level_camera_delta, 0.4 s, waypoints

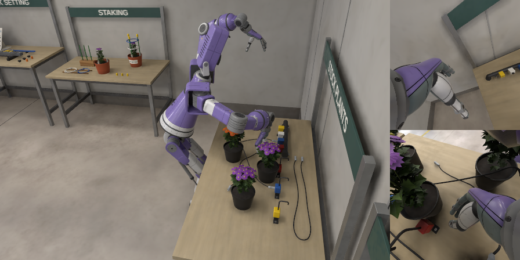R 370 1150 1473, 44 75 -49, -88 48 -5, 13, tips 15 32 124, 24 60 125, 7 60 125, -10 41 66. L 373 705 2050, 0 100 0, -100 0 4, 96, tips 15 12 123, 21 -106 124, 4 -106 125, -13 -107 122. Base. Camera 1231, -3 54 84, 100 5 0

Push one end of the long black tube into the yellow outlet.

R506537467497518500491t500508498i500495499m499496498r500500499 L500499500 B500500500
